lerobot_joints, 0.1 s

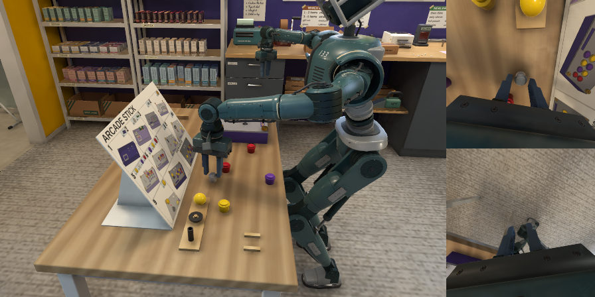R joints 113 95 -102 124 -85 100 82, 310 -409 123, 0 0 -100, -79 -61 0, 25. L joints 100 64 -111 83 -84 79 -88, 488 430 36, 0 0 -100, 96 -27 0, 34. Torso joints 327. Base. Camera 378 1232 572, 8 -87 -49, -100 -10 0
{"right_j1.pos": 113.1, "right_j2.pos": 95.0, "right_j3.pos": -101.8, "right_j4.pos": 124.3, "right_j5.pos": -85.1, "right_j6.pos": 100.4, "right_j7.pos": 82.4, "right_grip.pos": 22, "left_j1.pos": 100.1, "left_j2.pos": 64.2, "left_j3.pos": -111.0, "left_j4.pos": 83.2, "left_j5.pos": -84.3, "left_j6.pos": 78.6, "left_j7.pos": -87.9, "left_grip.pos": 30, "t1.pos": 326.6, "forward.pos": 0.0, "left.pos": 0.0, "turn_left.pos": 0.0}

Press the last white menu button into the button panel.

{"right_j1.pos": 113.1, "right_j2.pos": 95.0, "right_j3.pos": -101.8, "right_j4.pos": 124.3, "right_j5.pos": -85.1, "right_j6.pos": 100.4, "right_j7.pos": 82.5, "right_grip.pos": 22, "left_j1.pos": 99.9, "left_j2.pos": 64.0, "left_j3.pos": -110.9, "left_j4.pos": 82.7, "left_j5.pos": -83.7, "left_j6.pos": 78.9, "left_j7.pos": -88.4, "left_grip.pos": 0, "t1.pos": 326.6, "forward.pos": 0.1, "left.pos": 0.1, "turn_left.pos": 0.0}
